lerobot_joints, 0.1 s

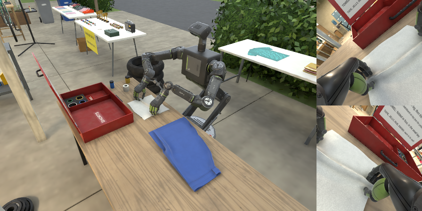R joints 82 33 -88 98 48 -74 70, 562 -106 16, 1 0 -100, 100 0 1, 22, tips 15 30 123, 21 65 125, 4 68 124, -13 64 122, -28 66 109. L joints 58 26 -54 97 31 -88 51, 568 106 16, 2 0 -100, -100 1 -2, 19, tips 15 -32 123, 21 -64 125, 4 -67 125, -13 -63 122, -28 -66 109. Torso joints 299. Base. Camera 1231 1043 890, -48 -65 -58, -81 59 0
{"right_j1.pos": 81.9, "right_j2.pos": 33.3, "right_j3.pos": -87.6, "right_j4.pos": 98.5, "right_j5.pos": 47.9, "right_j6.pos": -74.5, "right_j7.pos": 70.5, "right_grip.pos": 23, "right_thumb_x.pos": 15.4, "right_thumb_y.pos": 29.8, "right_thumb_z.pos": 123.0, "right_index_x.pos": 20.6, "right_index_y.pos": 65.1, "right_index_z.pos": 124.6, "right_middle_x.pos": 4.2, "right_middle_y.pos": 68.4, "right_middle_z.pos": 124.5, "right_ring_x.pos": -12.6, "right_ring_y.pos": 63.9, "right_ring_z.pos": 121.6, "right_little_x.pos": -28.0, "right_little_y.pos": 65.7, "right_little_z.pos": 109.1, "left_j1.pos": 57.6, "left_j2.pos": 25.9, "left_j3.pos": -53.9, "left_j4.pos": 97.5, "left_j5.pos": 31.0, "left_j6.pos": -88.3, "left_j7.pos": 50.8, "left_grip.pos": 20, "left_thumb_x.pos": 15.4, "left_thumb_y.pos": -31.5, "left_thumb_z.pos": 123.3, "left_index_x.pos": 20.8, "left_index_y.pos": -63.9, "left_index_z.pos": 124.6, "left_middle_x.pos": 4.1, "left_middle_y.pos": -66.9, "left_middle_z.pos": 124.6, "left_ring_x.pos": -12.6, "left_ring_y.pos": -63.2, "left_ring_z.pos": 121.9, "left_little_x.pos": -27.7, "left_little_y.pos": -65.5, "left_little_z.pos": 109.1, "t1.pos": 298.7, "forward.pos": 0.0, "left.pos": 0.0, "turn_left.pos": 0.0}

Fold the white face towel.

{"right_j1.pos": 81.6, "right_j2.pos": 33.3, "right_j3.pos": -87.8, "right_j4.pos": 98.1, "right_j5.pos": 48.0, "right_j6.pos": -74.3, "right_j7.pos": 70.4, "right_grip.pos": 36, "right_thumb_x.pos": 15.4, "right_thumb_y.pos": 21.7, "right_thumb_z.pos": 124.5, "right_index_x.pos": 20.6, "right_index_y.pos": 71.8, "right_index_z.pos": 125.7, "right_middle_x.pos": 4.2, "right_middle_y.pos": 72.0, "right_middle_z.pos": 125.5, "right_ring_x.pos": -12.6, "right_ring_y.pos": 72.3, "right_ring_z.pos": 121.6, "right_little_x.pos": -28.0, "right_little_y.pos": 73.9, "right_little_z.pos": 109.0, "left_j1.pos": 57.3, "left_j2.pos": 25.9, "left_j3.pos": -54.1, "left_j4.pos": 97.2, "left_j5.pos": 31.2, "left_j6.pos": -88.2, "left_j7.pos": 50.7, "left_grip.pos": 36, "left_thumb_x.pos": 15.4, "left_thumb_y.pos": -21.4, "left_thumb_z.pos": 124.3, "left_index_x.pos": 20.8, "left_index_y.pos": -72.1, "left_index_z.pos": 125.6, "left_middle_x.pos": 4.1, "left_middle_y.pos": -71.0, "left_middle_z.pos": 125.5, "left_ring_x.pos": -12.6, "left_ring_y.pos": -72.0, "left_ring_z.pos": 121.9, "left_little_x.pos": -27.7, "left_little_y.pos": -74.3, "left_little_z.pos": 109.1, "t1.pos": 298.4, "forward.pos": -0.1, "left.pos": -0.1, "turn_left.pos": 0.0}
